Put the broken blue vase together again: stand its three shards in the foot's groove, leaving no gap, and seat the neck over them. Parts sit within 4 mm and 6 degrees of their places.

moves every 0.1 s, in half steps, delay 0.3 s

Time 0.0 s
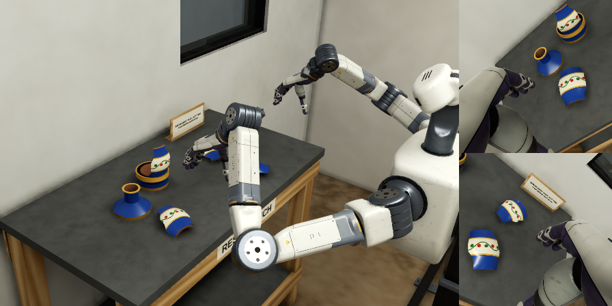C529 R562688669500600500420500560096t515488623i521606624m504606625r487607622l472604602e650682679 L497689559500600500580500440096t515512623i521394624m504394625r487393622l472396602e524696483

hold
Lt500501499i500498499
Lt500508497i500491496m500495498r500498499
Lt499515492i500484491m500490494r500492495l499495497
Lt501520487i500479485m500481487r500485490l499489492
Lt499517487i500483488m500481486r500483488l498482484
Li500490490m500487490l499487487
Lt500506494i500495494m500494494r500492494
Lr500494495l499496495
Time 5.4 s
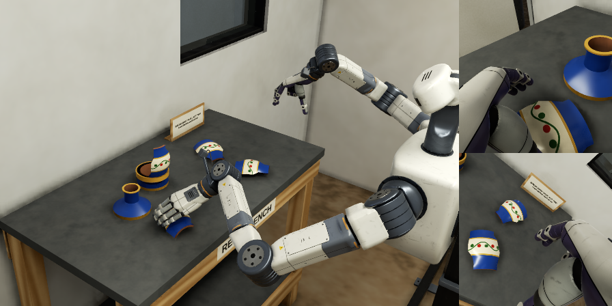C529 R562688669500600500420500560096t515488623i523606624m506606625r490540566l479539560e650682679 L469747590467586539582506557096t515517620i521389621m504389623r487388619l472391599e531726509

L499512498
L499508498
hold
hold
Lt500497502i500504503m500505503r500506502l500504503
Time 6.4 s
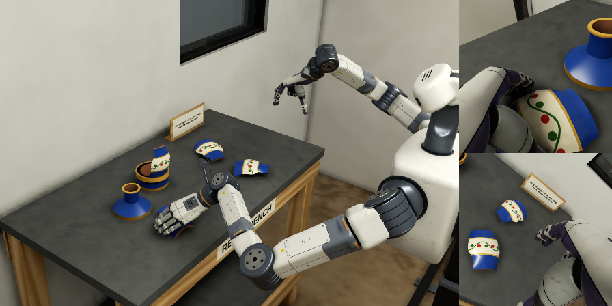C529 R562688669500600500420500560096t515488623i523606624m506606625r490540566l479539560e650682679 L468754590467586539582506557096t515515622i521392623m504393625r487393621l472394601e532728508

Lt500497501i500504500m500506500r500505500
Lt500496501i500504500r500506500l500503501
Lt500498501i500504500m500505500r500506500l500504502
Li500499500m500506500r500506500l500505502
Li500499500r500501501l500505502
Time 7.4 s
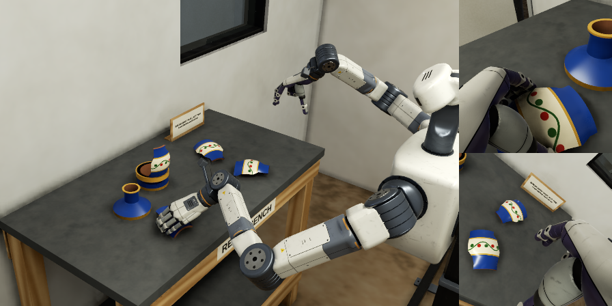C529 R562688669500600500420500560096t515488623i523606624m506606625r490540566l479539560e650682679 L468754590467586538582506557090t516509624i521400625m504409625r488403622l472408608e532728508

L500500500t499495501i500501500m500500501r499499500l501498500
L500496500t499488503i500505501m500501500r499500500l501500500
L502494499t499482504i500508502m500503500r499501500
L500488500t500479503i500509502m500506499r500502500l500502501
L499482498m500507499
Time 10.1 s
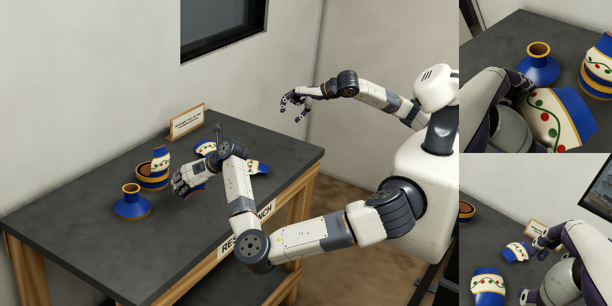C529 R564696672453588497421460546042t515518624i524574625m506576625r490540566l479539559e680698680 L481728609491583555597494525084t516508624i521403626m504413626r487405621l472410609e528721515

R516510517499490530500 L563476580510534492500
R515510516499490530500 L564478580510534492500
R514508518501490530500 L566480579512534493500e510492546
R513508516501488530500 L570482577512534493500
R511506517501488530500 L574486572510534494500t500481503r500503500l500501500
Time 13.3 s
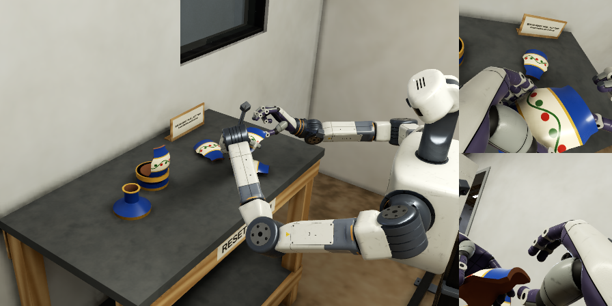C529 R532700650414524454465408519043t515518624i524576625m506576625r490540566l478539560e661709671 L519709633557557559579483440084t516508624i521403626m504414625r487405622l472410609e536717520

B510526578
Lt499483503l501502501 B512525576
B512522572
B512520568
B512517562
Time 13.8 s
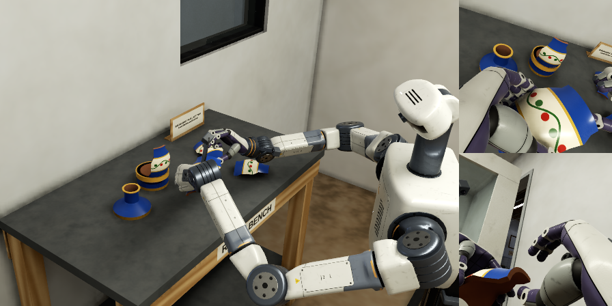C529 R493700598432524431461408507043t515518624i524576625m506576625r490540566l478539560e611709656 L486709579537557574593483466084t516508624i521403626m504414625r487405622l472410609e535717475

B511514554
B509511545
B508509537
B506506526
B504503516
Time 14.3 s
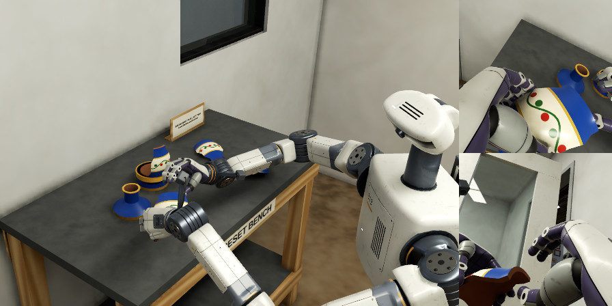C529 R470700550451524416460408497043t515518624i524576625m506576625r490540566l478539560e570709636 L469709529518556581598483490084t516508624i521403626m504414625r487405622l472411609e542717442

hold
hold
hold
hold
hold
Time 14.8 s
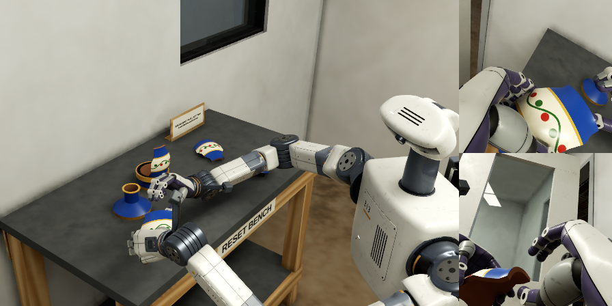C529 R465700533459524412460408494043t515518624i524576625m506576625r490540566l478539560e557709627 L465709512511556582599483499084t516508624i521403626m504414625r487405622l472411609e546717431

hold
hold
Lm500505500r499502501l500501500
hold
hold
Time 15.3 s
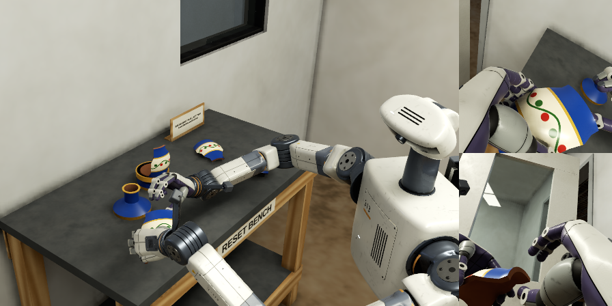C529 R465700533458524412460408494043t515518624i524576625m506576625r490540566l478539560e557709627 L465709512511557582599483498084t516508624i521403626m504414625r487405622l472411609e546717431

R498500484503498503500 Lr500501500l500499500
R496500469504498505500
R488504460504498505500
R484510459
R485510467
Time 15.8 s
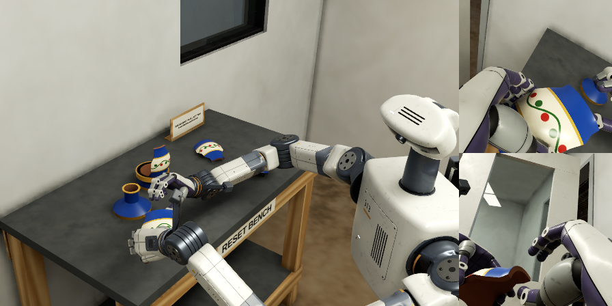C529 R465700532459524412461408493043t515518624i524576625m506576625r490540566l478539560e556710626 L465709512511557582599483498085t517509624i521404626m504414626r487405622l472412610e546717431

R491508478t500505500i500495500m500495500
R497502488i500498500m500498500
R500500494i500496500m500496500
Rt500504499m500498499
R499500498t500499500i501500500m500499500
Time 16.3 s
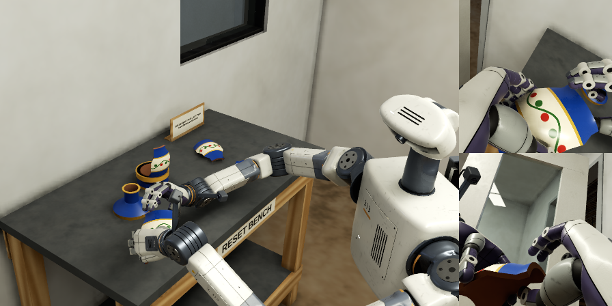C529 R462702523459525412463408491042t515518624i524575625m506575625r490540566l478539560e551714621 L465709512511557582599483498084t516508624i521403626m504414626r487405622l472411609e546717431

Rt500504499i500498499m500498499r500500499l501500499
Rt500502500i500495500m500496500r501500500l501500500
Ri500496500r500500501
Rt500502501i500497501m500496501r500500501
Ri500496500m500496500
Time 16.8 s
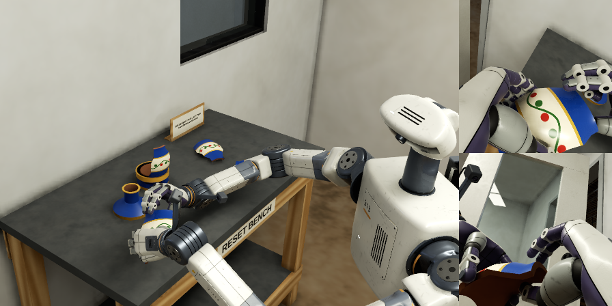C529 R462702522459525412463408491033t515523624i524572625m506571625r490540566l479539559e550715620 L465709512511557582599483498084t516508624i521403626m504414626r487405622l472411609e546717431

Rt500503500i500495500m500495500
Rt500504500i500494500m500495500
Rt499505500i500495500m500495500
Ri500495500m500495500
Rt500504500i500494500m500495500
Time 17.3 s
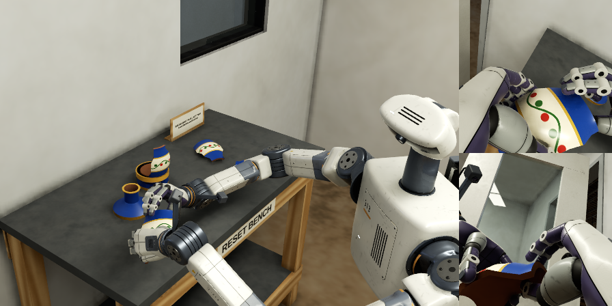C529 R462702522459525412463408491023t516527624i524565625m506564625r490540566l479539559e550715620 L465709512511557582599483498084t516508624i521403626m504414626r487405622l472411609e546717431

Rt500504500i500495500m500495500
Rt500505500i500494500m500495500
Rt500505500i500494500m500495500
Rt500505500i500496500m500495500
Rt500504499i499497499m500498499r500500499
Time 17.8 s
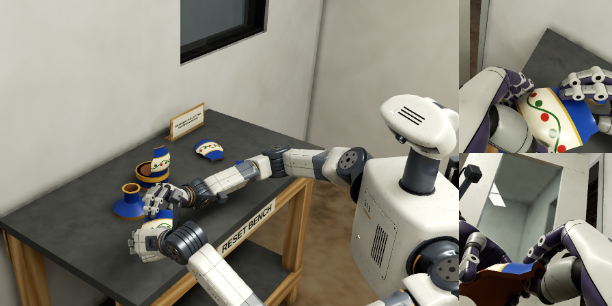C529 R462702522459525412463408491008t515533624i524556626m506557625r490540566l479539559e550715620 L465709512511557582599483498084t516508624i521403626m504414626r487405622l472411609e546717431

Rt501510496i498495497m500497497r500500497l500500498
Rt502515494i498493496m500495496
Rr500500497l501500497
Rt502514495i498492497m499493497r500500497 Lr501501500l499501500
Rr500500497l501500497
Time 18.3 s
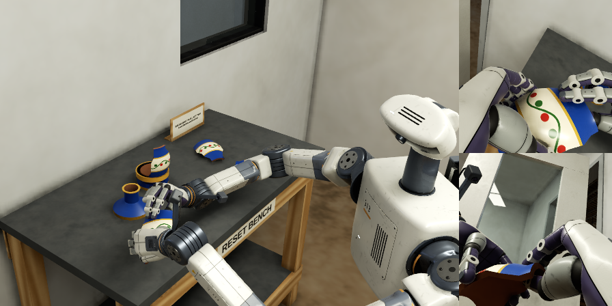C529 R462702523459525412463408491003t515536625i524553626m506554625r490540565l479539559e550715620 L465709512511557582599483498084t516508624i521403626m504414626r487405622l472411609e546717431

Rr500500497
hold
Rr500500497l500500498
hold
Lt499491502i500504501m500502500
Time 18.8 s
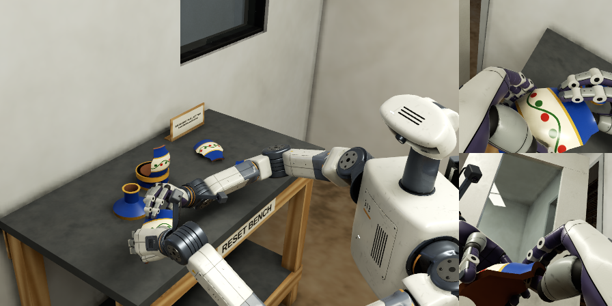C529 R462702522459525412463408491002t515537624i524554626m506553625r490540561l480539555e550715620 L465709512511557582599483498085t516509624i521404626m504414626r488405622l472412610e546717431

Rr499501498l500501499 Lt500499500i500501500m500501500r499500500
Lt500502499i500498500m500498500r500498500l500498499
Lt500503499i500496500m500496500r500495500l500496499
Rr500501499l500501499 Lt499507497i500490498m500483499r501491499l499488495
Lt499513493i500488496m500472495r500486497l500481491
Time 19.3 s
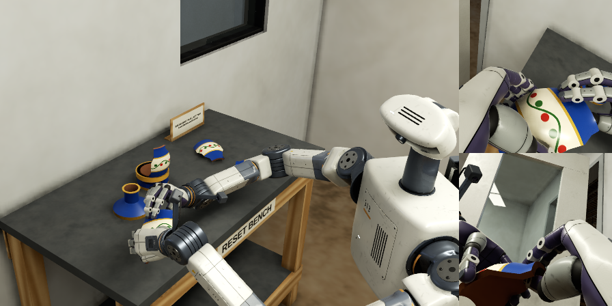C529 R462702522459525412463408491002t515537624i524554626m506553625r490540558l479540553e550715620 L465709512511557582599483498086t517510624i520403626m504414626r488405622l472412610e546717431

Lt499506496l501486493
Rr500502499l500501499 Lt499500500m500490498r500493498l500486492
Lm500501500l499492495
hold
hold
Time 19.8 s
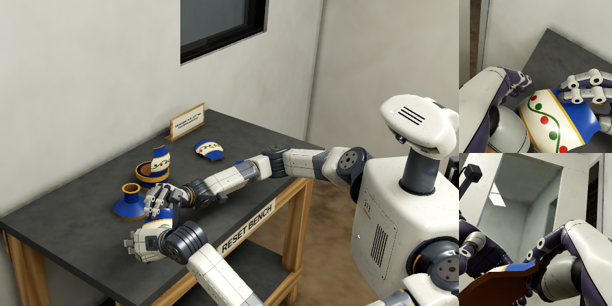C529 R462703522459525412463408491001t514537624i524553625m506554625r490541557l478541551e550715620 L465709512511557582599483498096t516521618i521390622m504387622r488391620l472399604e546717431

hold
L500496494
L500488483
L499478470
L497468456
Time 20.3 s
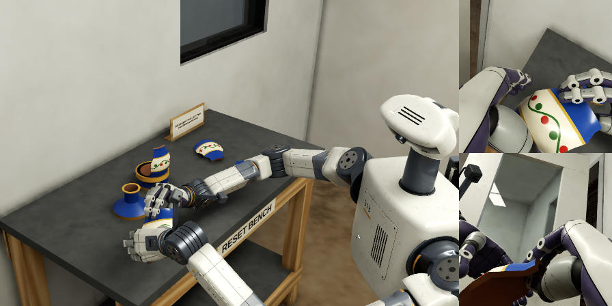C529 R462702523459525412463408491001t514537624i524553625m506554625r490543556l478542550e550715620 L465709512511557582599483498096t515517621i521389622m504388622r488389619l472391599e546717431

L493462445
L491464439
R506500509502502499500 L491474452
R516498524507506497500 L497486475
R529496545514510497500
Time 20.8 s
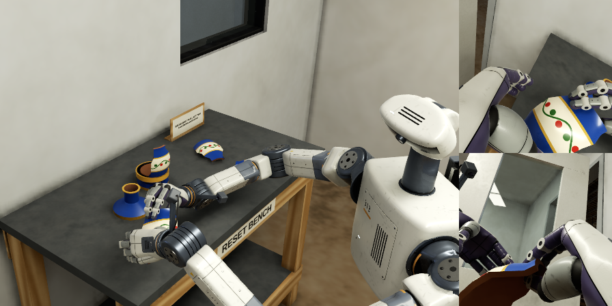C529 R462702522459525412463408491001t514537624i524553625m506554625r490543556l478542550e550715620 L464702502511557582599483498096t515517621i521389622m504388622r488389619l472391599e545714427

R541494563520512496500
R545492579526516494500 L501498502
R540492594530518494500
R528492603532520494500 L500498500
R513488607534520493500
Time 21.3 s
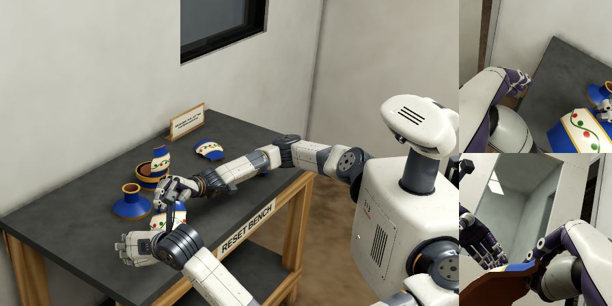C529 R468702533453535419460410484001t514537624i524553625m506554625r490543556l478542550e558709628 L464700498511557582599483498096t515517621i521389622m504388622r488389619l472391599e545712424

R498486607532518494500
R481488607532518494500 L500500500
R467492606530520494500
R462492604530520494500t503514496m500492496
R457492601530518494500
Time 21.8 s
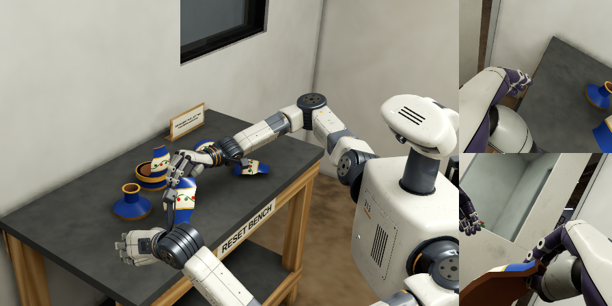C529 R471700560444558441451419467001t514537624i524553625m506554625r490543556l478542550e576679639 L464699498511557582599483498096t515517621i521389622m504388622r488389619l472391599e545712424

R454494594530518494500
R447494593528518495500 L498500501
R444494591528518495500
R439496596528518495500 L498500501
R438500592528518495500
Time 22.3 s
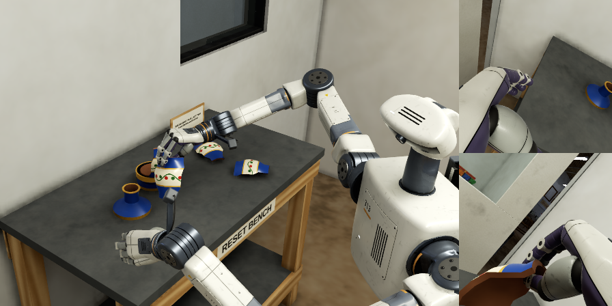C529 R461699587439573468441432456002t515537624i524553625m507554625r490543556l478542550e578657636 L464699498511557582599483498096t515517621i521389622m504388622r488389619l472391599e545712424

R434506593530520494500 L500500500
R431512592530520494500
R432516588531520496500
R434518583533522495500
R442520575528518495500
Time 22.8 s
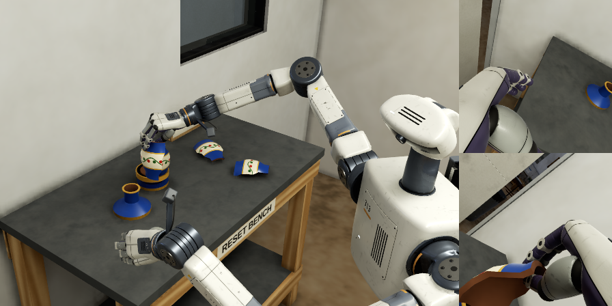C529 R445700612441580497431447451002t515536624i524553625m507553625r490543556l478542550e566645626 L464699498511557582599483498096t515517621i521389622m504388622r488389619l472391599e545712424

R451518567520512496500
R464518555511508500500
R476514542
R487512527
R496504510500500500500
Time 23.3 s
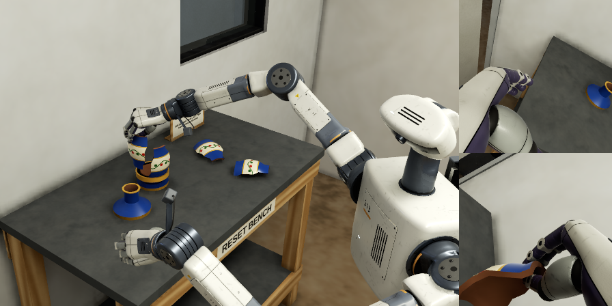C529 R430705632445581523422461451002t515536625i524553625m507553625r490543556l478542550e549645616 L463699498511557582599483498096t515517621i521389622m504388622r488389619l472391599e545712424

hold
hold
hold
R512512513494498502500
R524524523491494504500
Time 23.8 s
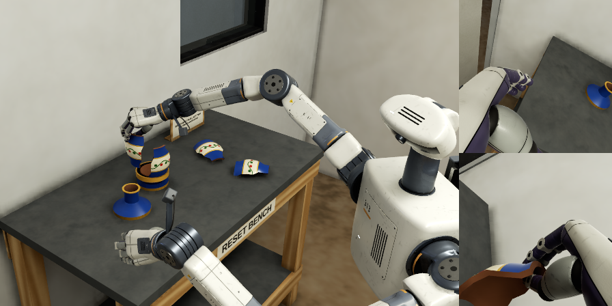C529 R427707636445580524422461451002t515536625i524553625m507553625r490543556l478542550e544649614 L463699498511557582599483498096t515517621i521389622m504388622r488389619l472391599e545712424

R528532527493494503500
R522530521
R512530513500496500500
R507528506500496500500
R503520503 L499500498
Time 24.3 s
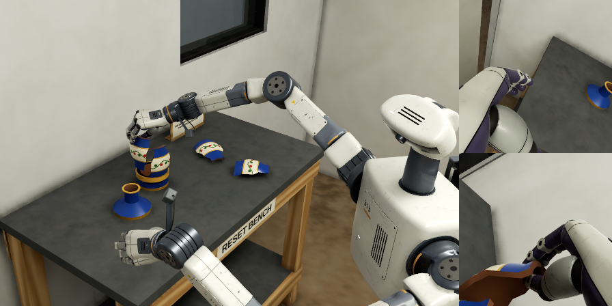C529 R432711640443580519424458451002t515536625i524553625m507553625r490543556l478542550e548653619 L464699498511557582599483498096t515517621i521389622m504388622r488389619l472391599e545712424

R503512501
R502506499
hold
hold
hold
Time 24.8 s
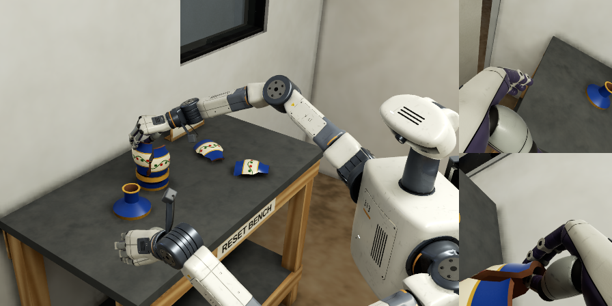C529 R433717641443580518425457450002t515536625i524553625m507553625r490543556l478542550e548657621 L463699498511557582599483498096t515517621i521389622m504388622r488389619l472391599e545712424

R502500499
R503500497
R503500497
R501502497t502515494i498494498
R502504499
R502508499
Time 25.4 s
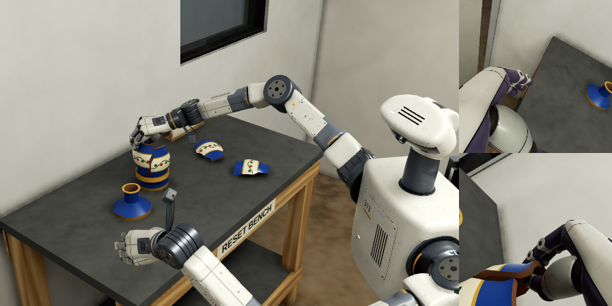C529 R433717641443580518425458450002t515536625i524553625m507553625r490543556l478542550e549657622 L463699498511557582599483498096t515517621i521389622m504388622r488389619l472391599e545712424

R500508500
R500508500
hold
hold
R501498504
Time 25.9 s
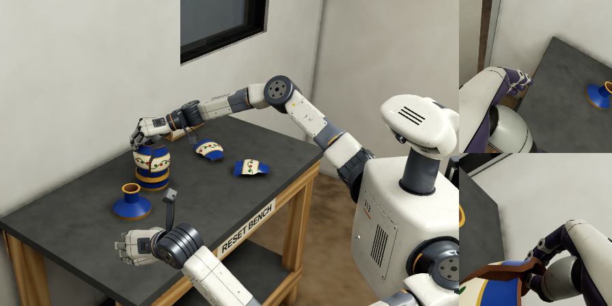C529 R433718641443580518425457450001t516537624i524554626m507553625r490543556l478542550e549658622 L464699498511557582599483498096t515517621i521389622m504388622r488389619l472391599e545712424

R501490504
R501488502
hold
hold
hold
hold
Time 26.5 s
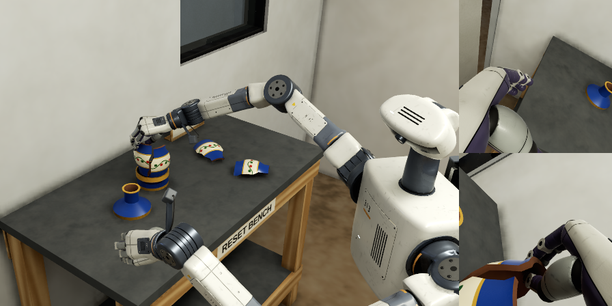C529 R434717641443580518425458450001t516537624i524554626m507553625r490543556l478542550e549657622 L463699498511557582599483498096t515517621i521389622m504388622r488389619l472391599e545712424

R496502501498490501500
R493504503497482503500
R495506504499484503500
R496504501t501514495i498492497
R500504500
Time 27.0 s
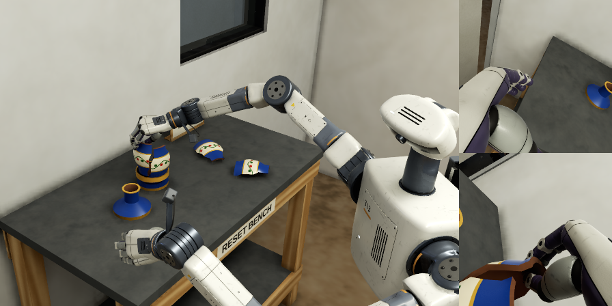C529 R433717641442580515427457447001t516537624i524554626m507553625r490543556l478542550e548658622 L464699498511557582599483498096t515517621i521389622m504388622r488389619l472391599e545712424

R501504497
R502508499
R500508500
R501508502
hold
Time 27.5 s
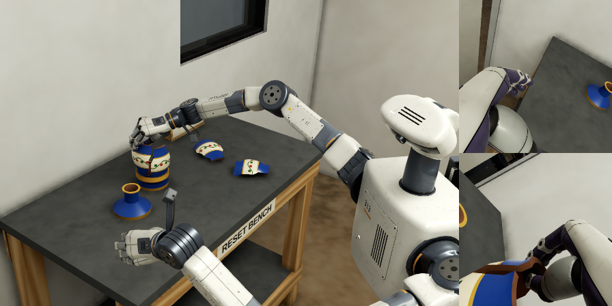C529 R433718641440579512431456443001t516537624i524554626m507553625r490543556l478542550e546661621 L464699498511557582599483498096t515517621i521389622m504388622r488389619l472391599e545712424

hold
hold
hold
R502502499499496503500
R504504500498494505500
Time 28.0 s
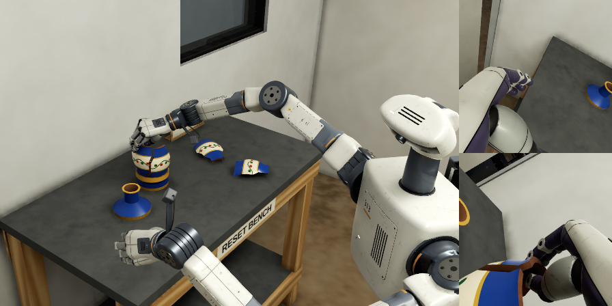C529 R433719641440579512430456443001t516537624i524554626m507553625r490543556l478542550e546662621 L463699498511557582599483498096t515517621i521389622m504388622r488389619l472391599e545712424

R507508501497494503500
R504508500498494501500t500513495
R500508500500494500500
R499506498500496500500
R499504498
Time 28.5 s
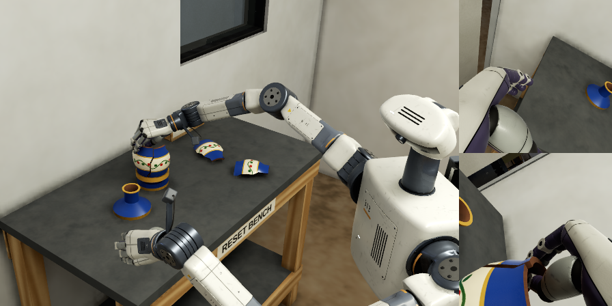C529 R434720641438578508433454441001t516537624i524554626m507553625r490543556l478542550e546664622 L463699498511557582599483498096t515517621i521389622m504388622r488389619l472391599e545712424

hold
hold
hold
Rt500511497i499495498m499495497
Rt500504499i500498499m500498499
Rt500499500i500501500m500501500
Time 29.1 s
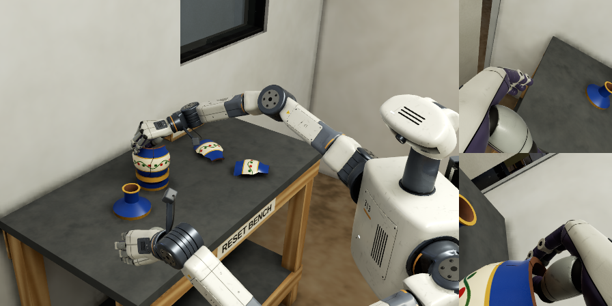C529 R433721641438578507435454440002t515536624i524553626m506553625r490543556l478542550e545665622 L463699498511557582599483498096t515517621i521389622m504388622r488389619l472391599e545712424

Rt500497500i500503500m500503500
Rt500497500i500503500m500503500
Ri500503500
Rt500499500i500505500m500504500r500498502l500499502
Rt500501500i500503500r500499504l500499503
R501500502r500497505l501498506
R503500503r500499506l501499503
R506500504
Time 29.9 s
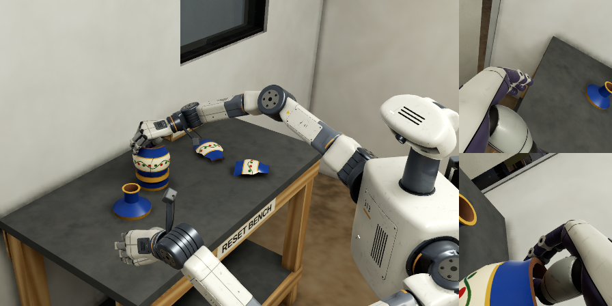C529 R433722641438578507435454440010t515533624i524558626m507557625r490542556l478542551e545665622 L463699498511557582599483498096t515517621i521389622m504388622r488389619l472391599e545712424

R505498502r500501503l500500502
Rt500498500i500501499m500502500r500500502l500500503
R500496500r500500502l500500502
R500494500t500495500i500505500m500506500r500500502l500500502
R502488499
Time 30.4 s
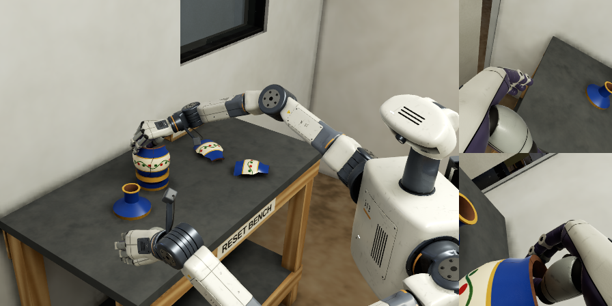C529 R434722641438578507435454440011t515534624i524560626m507559625r490540563l478540556e546665622 L463699498511557582599483498096t515517621i521389622m504388622r488389619l472391599e545712424

R504482500t500496500i500505500m500504500
R505468502l501499501
R505454502
R505434502
R507426501
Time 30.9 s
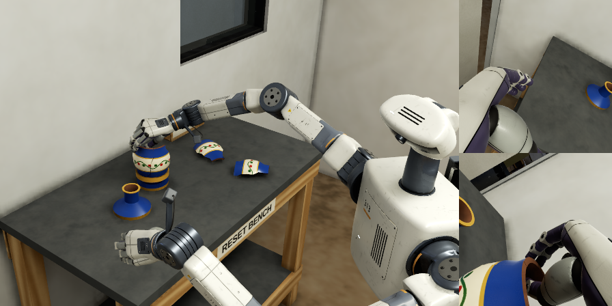C529 R435719641438578507435454440021t515529624i524565625m507565625r490541566l478540559e547663622 L463699498511557582599483498096t515517621i521389622m504388622r488389619l472391599e545712424

R512434502
R512456504
R508478503
hold
hold
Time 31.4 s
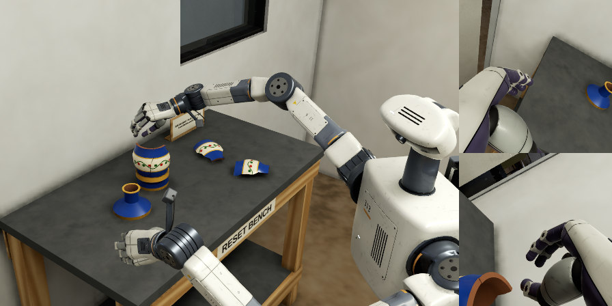C529 R437704642438578507435454440023t515528624i524567625m507566625r490541566l479539560e550654622 L464699498511557582599483498096t515517621i521389622m504388622r488389619l472391599e545712424

R500500500
hold
B500500496
B500500485
B499500470
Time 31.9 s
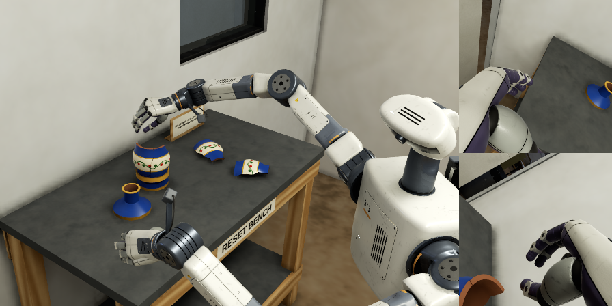C529 R438701642438578507435454440023t515528624i524567625m507566625r490541566l479539560e551653622 L463699498511557582599483498096t515517621i521389622m504388622r488389619l472391599e545712424

B499500456
B500499444
B500499436
B499499431
B499499431
